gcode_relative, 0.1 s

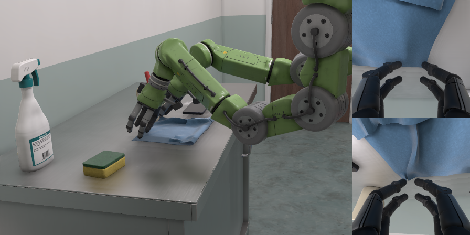R 668 317 42, 55 38 -75, -56 83 0, 16, tips 18 -17 146, 18 15 146, -18 15 147, -18 -15 147. L 553 447 27, 32 31 -89, -69 72 0, 40, tips 19 29 146, 18 -28 146, -18 -28 145, -18 28 145. Camera -566 916 400, 85 -45 -27, -48 -88 -4

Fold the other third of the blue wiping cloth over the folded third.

T1 G91 G1 X1.8 Y0.1 Z0.8 A0.3 B-0.4 C0.0 S29.4
T1 M100 (thumb) 0.8 -0.9 0.5
T2 G91 G1 X4.5 Y2.0 Z0.5 A0.0 B0.0 C0.0 S45.0
T2 M100 (thumb) 0.0 6.1 1.3
T2 M100 (index) 0.0 -8.4 2.1
T2 M100 (middle) 0.0 -8.4 2.2
T2 M100 (ring) 0.0 8.4 2.2
